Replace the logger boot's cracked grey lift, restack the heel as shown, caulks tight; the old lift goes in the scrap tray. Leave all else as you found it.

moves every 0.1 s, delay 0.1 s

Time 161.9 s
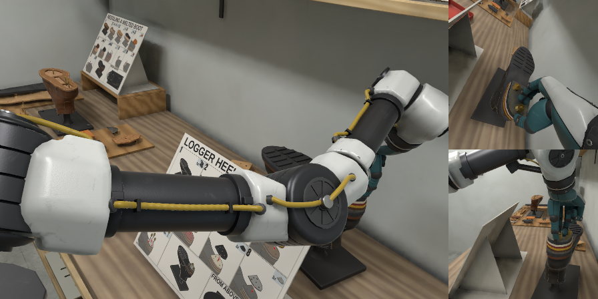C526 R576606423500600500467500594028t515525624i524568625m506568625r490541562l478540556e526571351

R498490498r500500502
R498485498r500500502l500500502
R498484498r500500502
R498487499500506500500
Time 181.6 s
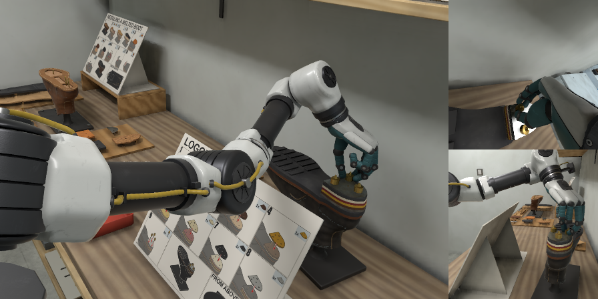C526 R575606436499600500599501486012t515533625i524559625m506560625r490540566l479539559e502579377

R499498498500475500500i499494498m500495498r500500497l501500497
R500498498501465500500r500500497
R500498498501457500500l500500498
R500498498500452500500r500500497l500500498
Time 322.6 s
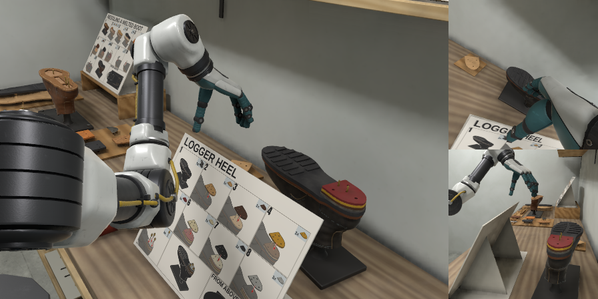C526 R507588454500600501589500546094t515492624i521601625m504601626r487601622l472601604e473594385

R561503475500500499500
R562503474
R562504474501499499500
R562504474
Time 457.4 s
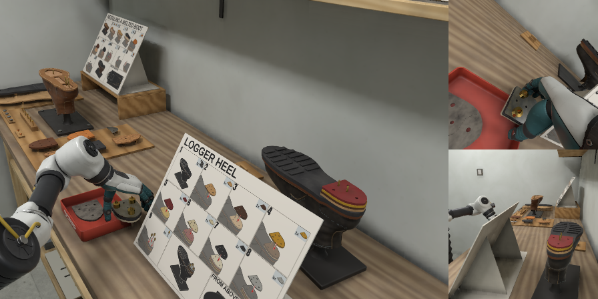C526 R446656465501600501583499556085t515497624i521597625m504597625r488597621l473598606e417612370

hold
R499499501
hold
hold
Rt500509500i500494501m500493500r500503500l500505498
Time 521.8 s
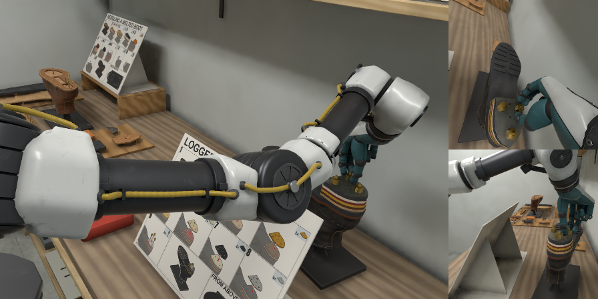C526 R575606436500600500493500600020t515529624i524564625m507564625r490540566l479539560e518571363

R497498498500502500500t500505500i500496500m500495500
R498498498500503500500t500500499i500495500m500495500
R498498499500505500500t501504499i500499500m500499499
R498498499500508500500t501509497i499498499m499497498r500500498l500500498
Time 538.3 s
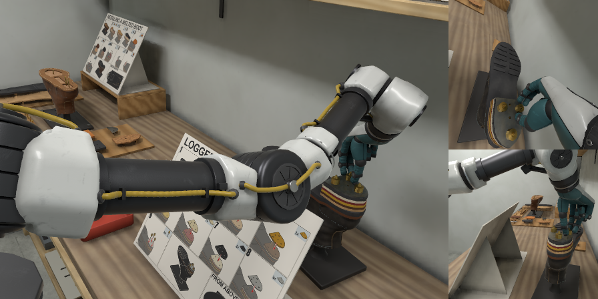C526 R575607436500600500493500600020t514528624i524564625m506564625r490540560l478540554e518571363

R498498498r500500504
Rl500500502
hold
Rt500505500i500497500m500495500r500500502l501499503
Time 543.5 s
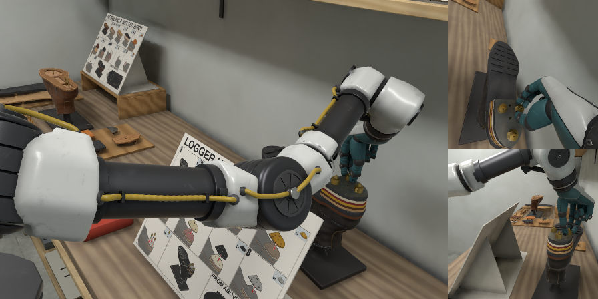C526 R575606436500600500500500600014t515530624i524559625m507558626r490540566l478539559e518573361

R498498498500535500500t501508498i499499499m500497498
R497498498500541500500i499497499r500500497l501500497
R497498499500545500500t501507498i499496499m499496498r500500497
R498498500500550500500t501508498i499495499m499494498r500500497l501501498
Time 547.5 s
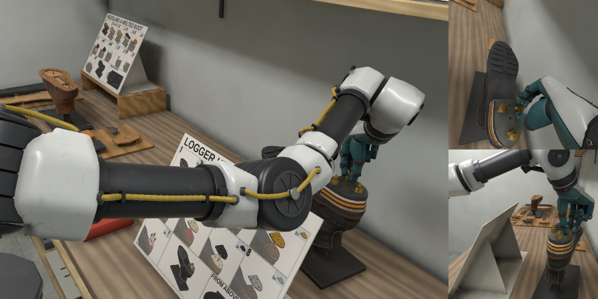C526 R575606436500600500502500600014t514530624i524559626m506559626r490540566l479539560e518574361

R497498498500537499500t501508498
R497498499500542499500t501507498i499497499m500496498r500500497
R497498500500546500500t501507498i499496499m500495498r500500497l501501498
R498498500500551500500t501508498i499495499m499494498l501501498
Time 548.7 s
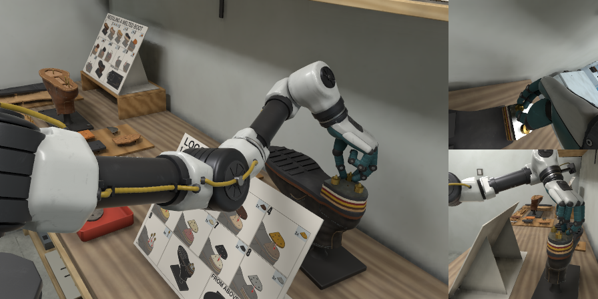C526 R575606436500600500598500481010t514533624i523560624m506557625r490541557l478541552e500579380

Rt501508498i500497500m501497499
R499497499500500500500r500502499
hold
R499498500500491500500t501504499i500499499m499498499r500501500
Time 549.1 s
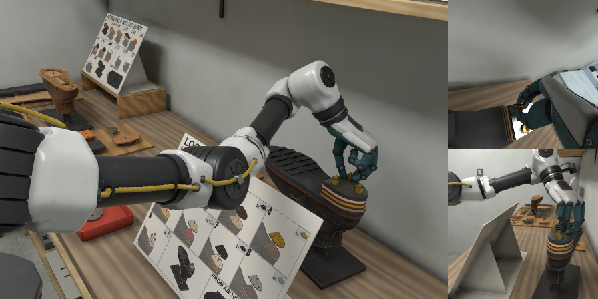C526 R575606436500600500598500481011t514533624i524560625m507558625r490542556l478542551e500579380

R499498500500479500500t500500499i500501500m499500500r500499500
R499498499500466500500t500498500i500503500m499502500
R499498499500457501500t500497500i500504500m500504500
R499498499500452501500i500503500
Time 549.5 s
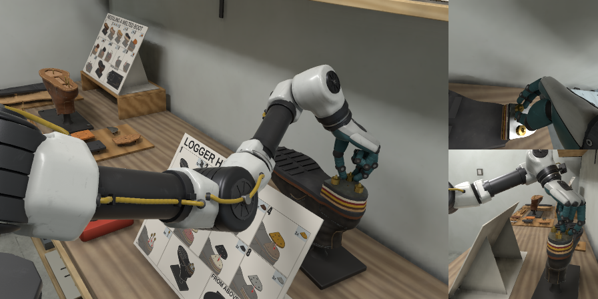C526 R575606436500600500599500514014t514531624i524561625m505559625r490542556l478542551e503584374

R498498498500450500500i500501500
R498498498501450500500m500503500r500499502l500499501
R498498499501450501500t501500500i500501500m500503500r500499506l501498505
R498497499501452501500r500500505l500499503
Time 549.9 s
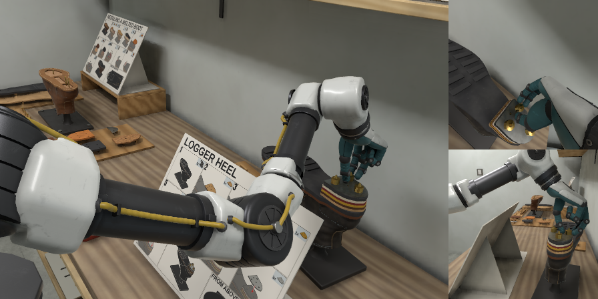C526 R575606436500600499568500574019t514529624i524563625m506563625r490541557l478541552e513587358

R498497499501454501500r500500503l501498504
R498498499501458500500m501501500r500500502l501498503
R498498499501464500500r500500502
R498498499500472500500r500500502l500500502
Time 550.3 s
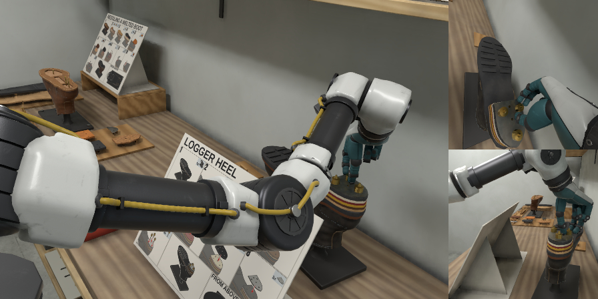C526 R575606436500600500512500599020t515529624i524564625m506565625r490541562l479539557e518578356

R497497499500485500500r500500502l500500502
Rr500500502
Rr500500502
hold
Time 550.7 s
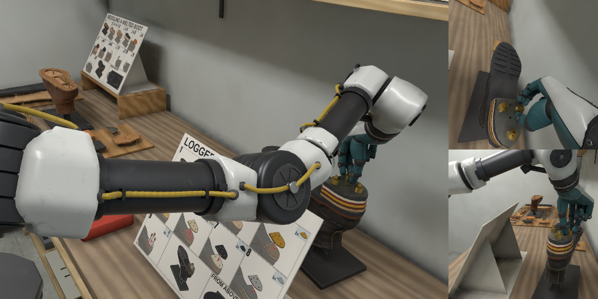C526 R575606436500600500493500600020t515529624i524564625m507565625r490541565l479539559e518572363

hold
hold
R498498499500501500500t500504500i500496500m500495500
R498498499500502500500
R498497499500502500500t500504500i500496500m500495500
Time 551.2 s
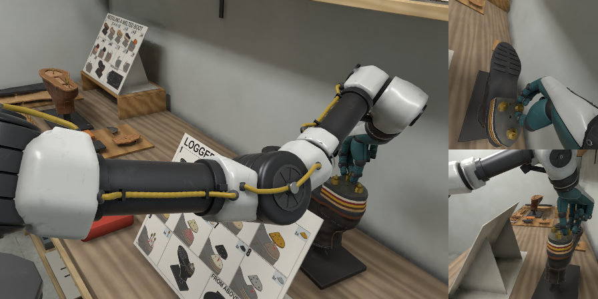C526 R575606436500600500494500600019t515530624i524564625m507564625r490541565l479539559e518572363

R498497498501503500500t500499500i500496500m500496500
R498498499501505500500t500503499i500499500m500499499
R498498498500508500500t501508498i499498499m500497498r500500499l500501499
R498498498499519500500t502513496i499496498m499496497r500500497l501500497
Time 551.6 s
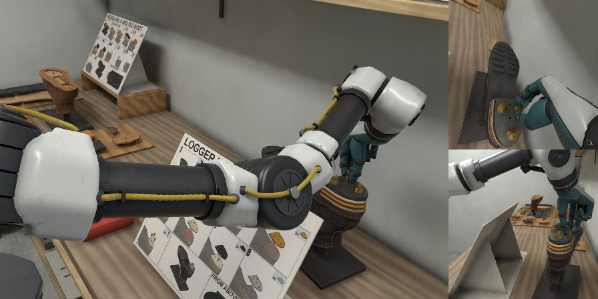C526 R575606436500600500499500600013t515531624i524560625m507559626r490541565l479539559e518573361

R498498499500530500500t502513496m499495498
R498498499500539500500i499495498r500500497l501500497
R498498499501544500500r500500497l500500497
R498498500500548500500i499494498
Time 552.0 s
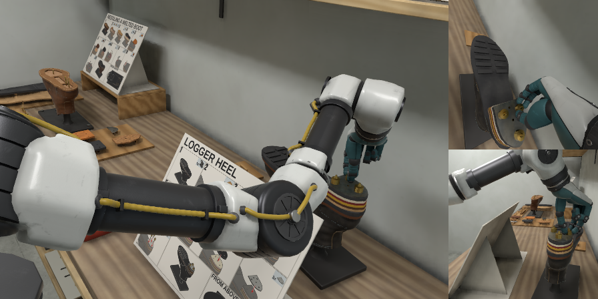C526 R575606435500600499535501594010t515534624i524560625m506558624r490540562l479539556e518581355

R498498500500553500500r499500497l500500498
R498498500500556500500l500501498
R499498500500558499500r500501497
R499498500499553500500
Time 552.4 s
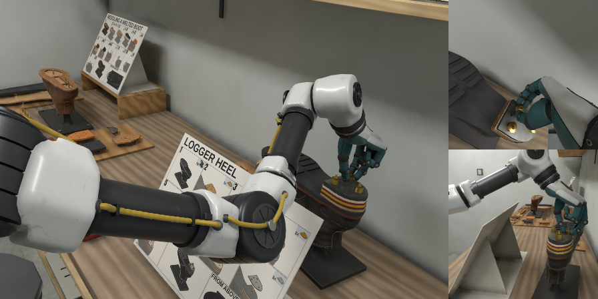C526 R575606435499600501589500546010t514534624i524559625m506558624r490540559l479539553e510588363

R498498499499546500500
R498498499499532500500r500501499l500501499
R498498499499516499500
hold
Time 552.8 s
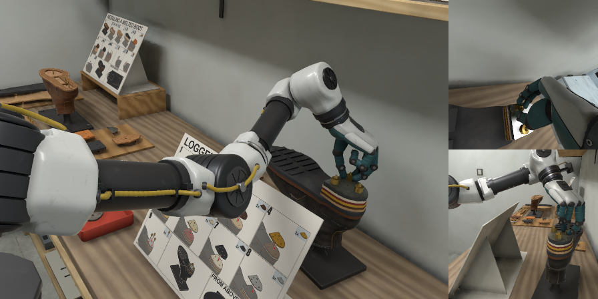C526 R575606436500600501599500485010t514533624i524559625m506558624r490541557l479540552e500580379

Rr499501499l500501499
hold
R499498499500498501500t502509498i499497499m500497499
R499498499500488501500t501503500i500499500m500499500r501500500
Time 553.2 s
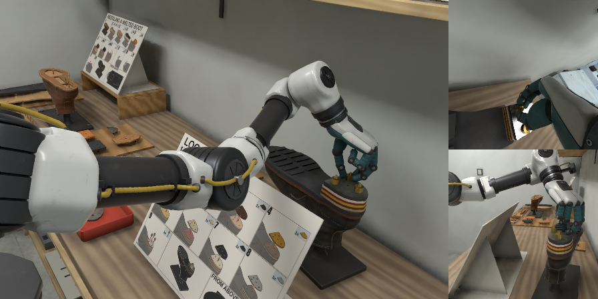C526 R575606436500600500598500481010t514533624i524559625m506558624r490543556l478541551e500579380

R499498499500475500500t500499500i500501500m500501500r501499501l500499501
R499498498500463500500t500497500i500503500m500503500
R499498498500455500500
R498498499500452500500
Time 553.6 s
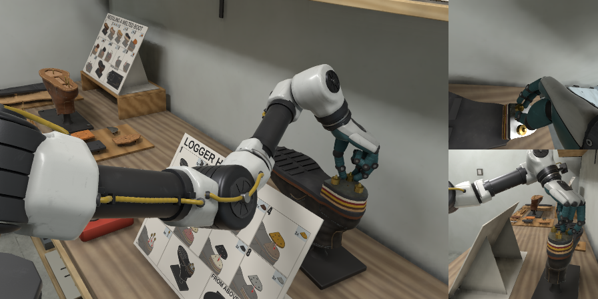C526 R575606436500600500599500511013t514531624i524561625m506559625r491542557l478541551e504585372

R498498499500451500500
R498498499501451500500i500501500m500503500r500499502l501499502
R499497499501451501500t501499500i500502500r499499506l501499505
R499497499501453501500
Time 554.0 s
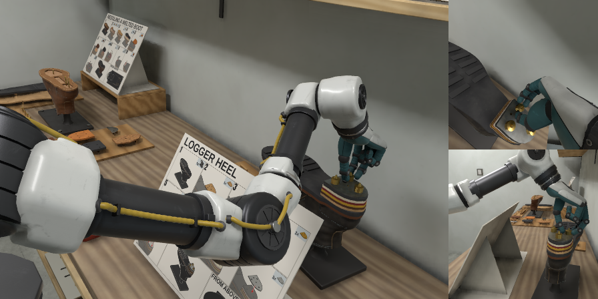C526 R575607436500600499570500571017t514530624i524563625m506562625r491541557l478540552e514586357

R499497500501456501500
R499498499501460500500m501501501r500500502l500500503
R499498499501465500500i500500501r500500502l500500502
R498498499500476500500r500500502
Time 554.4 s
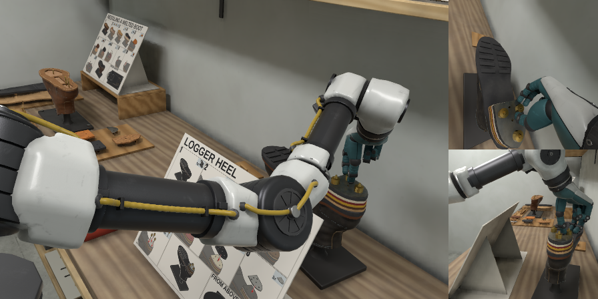C526 R575606436500600500515500599020t515529624i524564625m506564625r490541563l479539557e518577358

Rr500500502l500500501
R497497498500497500500
Rl501500501
hold
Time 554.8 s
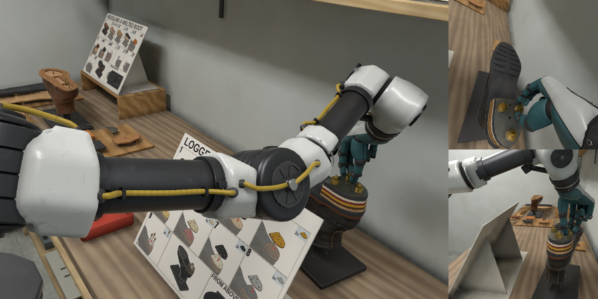C526 R575606436500600500493500600020t515529624i524564626m507565626r490540565l478539559e518571363

Rt500504501i500494500m500494500
R498498498500502500500
R497498498500503500500t500504500i500494499m500494499
Ri500498499m500499499
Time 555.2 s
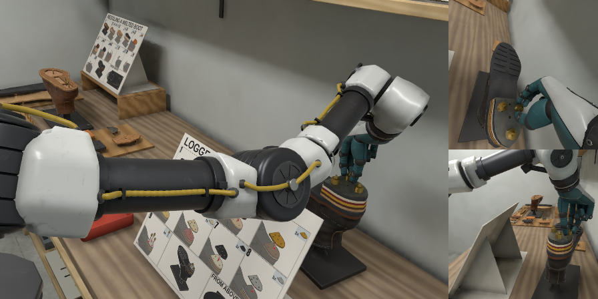C526 R575606436500600500494500600014t515531625i524560626m507560626r490541566l479539559e518571363

R498498498500503500500t501510497i499495498m499496498r500500499l500500499
R498498498500505500500t503517494i498492497m499493496r500500497l500500497
R498498498500510499500t503520493i498490497m499491496
R498498499500521499500r500500497
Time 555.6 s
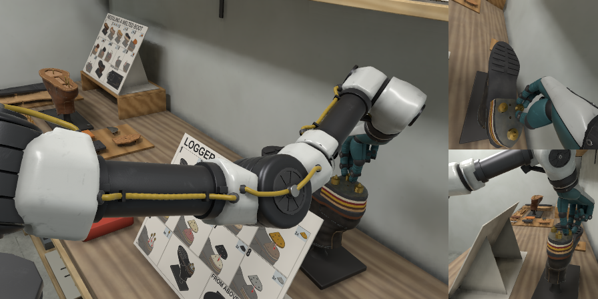C526 R575606436499600500499500600010t514533624i524559625m506559625r490541565l479539558e518573361

R498498499500533500500r500500497l501501498
R498498499501541500500t503519493i498490496l501501498
R499498499501544500500r500500497l501501498
R499498499500548500500l500500498
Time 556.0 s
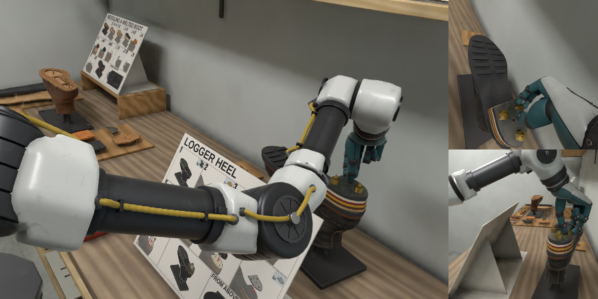C526 R575606436500600500539500592009t514534624i524558625m506558624r490540561l479540555e518582354

R499498499500554500500r500501497l500500498
R499498500500558500500
R499498499499558500500r500501498l500501498
R499498499499552500500
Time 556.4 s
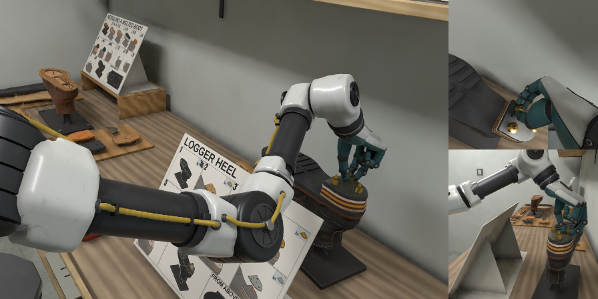C526 R575606436500600501590500543009t514534624i524558625m506557624r490541558l479540553e509588363

R499498499499544500500
R499498499499529500500r500501499
R499498499499513500500
hold
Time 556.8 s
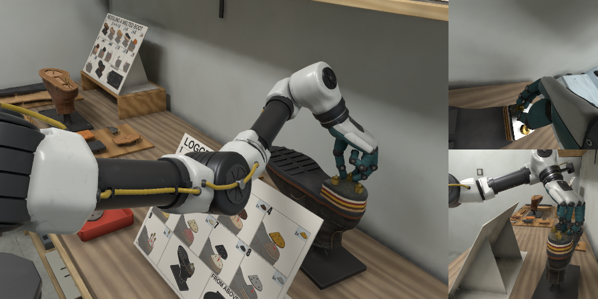C526 R575606436500600501599500483009t512534624i524557625m506558624r490542557l478541551e500579379

hold
R499498498500487500500t506518494i498492497m500493497r499501499
R499498498500474500500t503508498i499496499m500497499
R499498498500462500500t500499500i500501500m500501500r500499500
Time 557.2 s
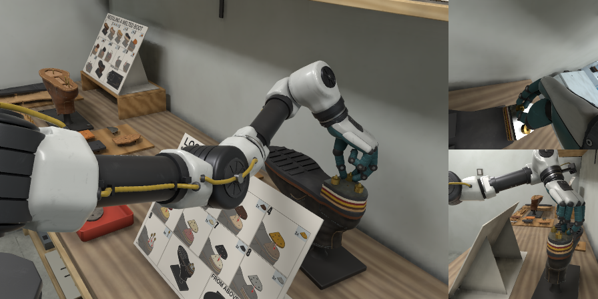C526 R575606436500600500599500486009t512534624i524557625m506558624r490542556l478541551e500580379

R499498498500455500500t498498500i500502500m500503500r501499500
R499498499500451500500t498496499i500504499m500505500
R498498499500450501500
R498498499500450501500i500502500
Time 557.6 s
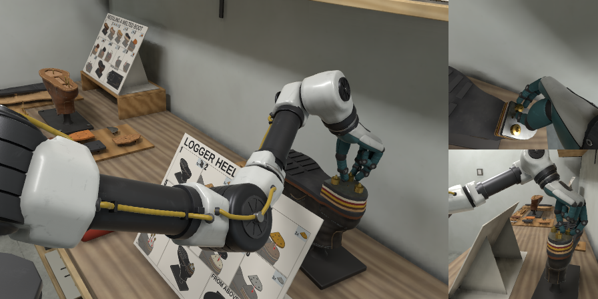C526 R575607436500600500590500543015t512531624i524560625m506560624r491542556l478541551e509588364

R498497499501450500500t501499501i500502501m500502501r499500503l500499502
R498497499501453500500t502500501i500502501r499499504l500498505
R498497499501455501500m501502501r500499507l500499504
R498498500501459501500l500499505
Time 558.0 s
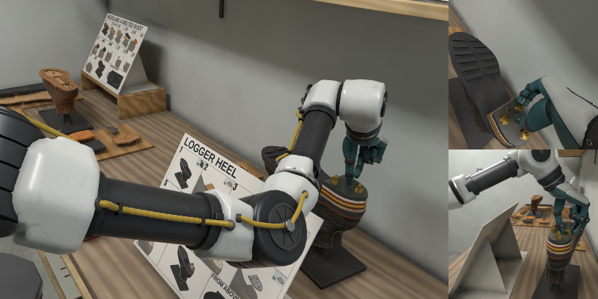C526 R575607435501600499543501590020t513528624i524563625m505563625r490541559l478540553e517583355

R499498500501464501500t501500500r500499505l501499504
R498498500501476500500i499501500
R497498499501489500500
R497498498r500500501
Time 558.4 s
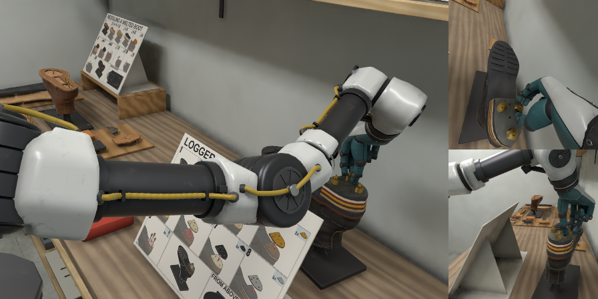C526 R576607436500600500496500600020t515529624i524564625m506565626r490540565l479539559e518572363

hold
hold
R498497498t500505500i500495500m500494500
hold
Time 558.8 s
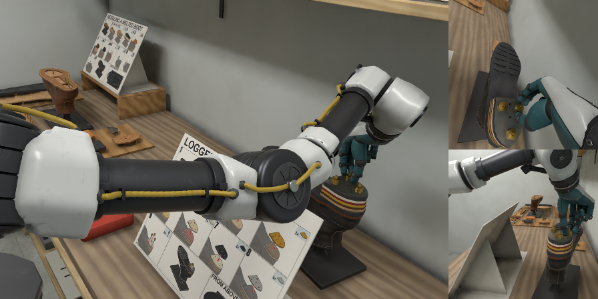C526 R575607436500600500494500600021t515529624i523565625m506565626r490540566l479539559e518571363

Rt500505500i500495500m500494500
Rt500502499i500499499m500499499
R497498498500501500500t501509498i500497499m500497498r500501499l500501499
R497498498500502500500t502516494i499493497m499494496r500500497l500500498
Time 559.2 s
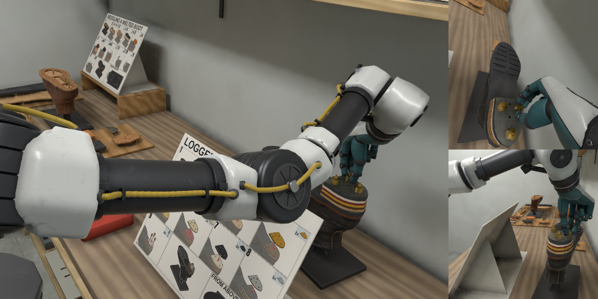C526 R575606436500600500494500600013t515532625i523560626m506559626r490540566l479539559e518571363

R497497499500503500500t502519493i499491497m499492496l501500497
R497498499500504500500r500500497l501500497
R497497499500508500500t503518494i498491497m500492497r500500497
R497497499500512499500i498491497r500500497l500500498
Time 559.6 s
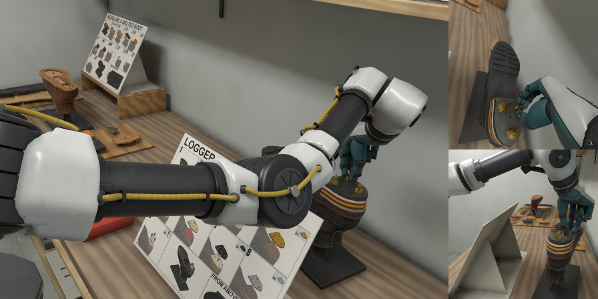C526 R575607436500600500498500600009t514534624i524559625m506558624r490540563l479539556e518573361

R497498499500519499500r500500497l500500498
R497498499500526500500r500500497l500500498
R498498499500535500500
R498497499500541500500t506519493r500501498l500501498
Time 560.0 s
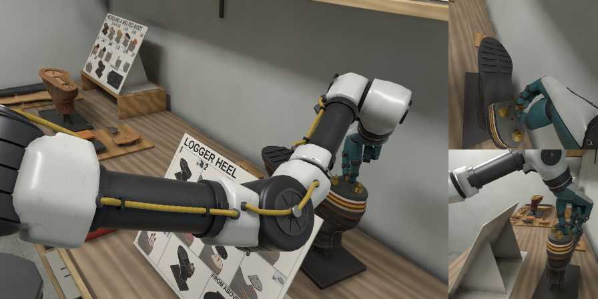C526 R575607436500600500523500597009t513534624i524558625m506558625r491540559l479539554e518579356

R498497499500544500500
R498498499500545500500
R498497499500546500500t507518494r499501499l500501499
R498497499500546500500
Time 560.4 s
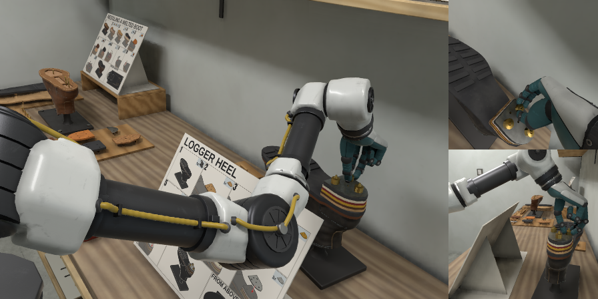C526 R575607436499600500574500568009t512534624i524558625m506558625r491541558l479540552e513587357

R499497499499546500500
R499498499499544499500t508518494m499491496r500501499l500501499
R498497499499539499500
R498497499499532500500
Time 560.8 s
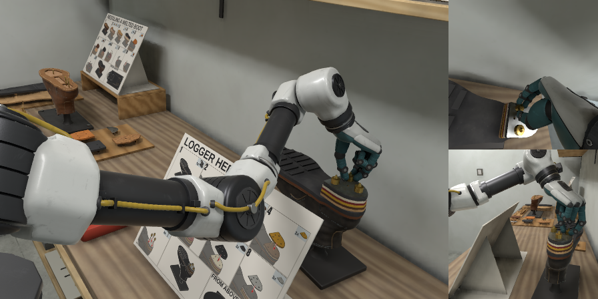C526 R575607436499600501599500511009t511534624i524558625m506558625r490542557l478541551e504585372

R499498499499520500500
Rt510518493i498492497r500501500
hold
Rt512518493
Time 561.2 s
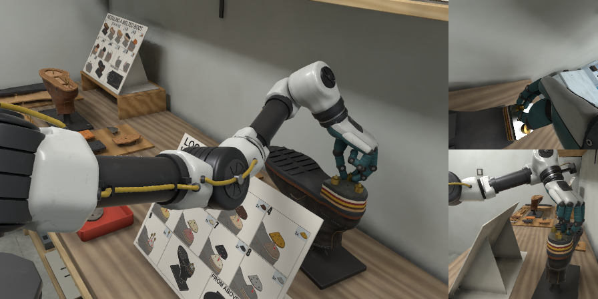C526 R575607436500600500598500480008t510535623i524558625m505558625r490542556l478542550e500579380

hold
R499497498500493500500t506509498i499496499m500496499
R499497499500482500500t499500500i500500501m500500501
R499497498500469500500t500498500i500502500m500502500
R499498498500459500500t500497500i500504500m500505500
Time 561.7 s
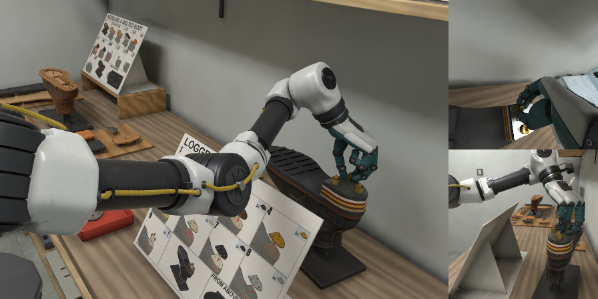C526 R575606436500600500600500492010t511533624i524558625m505558625r490543556l478542550e501582377

R499498499500453500500
R498498499500451500500
R498498499500451501500
R498498498500451501500t501499500m500501500r500499502l500499501
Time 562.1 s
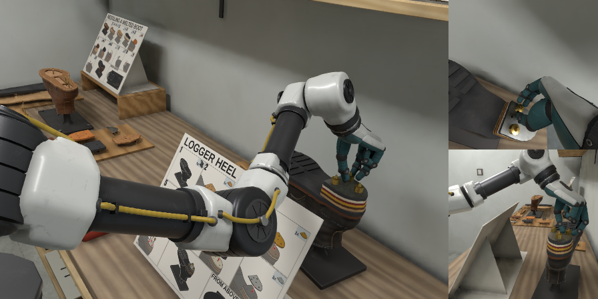C526 R575606436500600500586500551017t511531624i524562625m505563625r490543556l478542550e510588362

R498497499501452501500t503499500i500501500m500502500r500500504l501498505
R498497499501454500500t503499501i500502500m501502500r500499505l501498507
R499497499501458500500t503499501r500499503
R499497499501462500500r500497504l500500503
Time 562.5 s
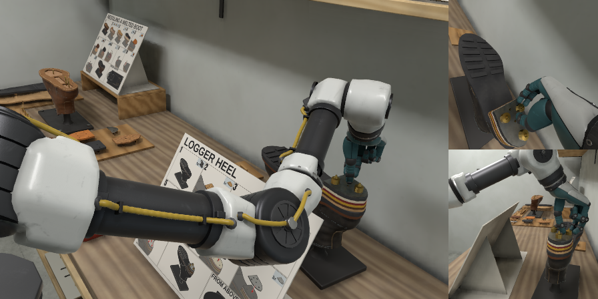C526 R575606436500600499535501594019t513530624i524563625m506564625r490542560l479540555e518581355

R499498499501469501500r500498504l500500502
R497498499500482501500
R497498499500494500500
Rr500501501l500499501
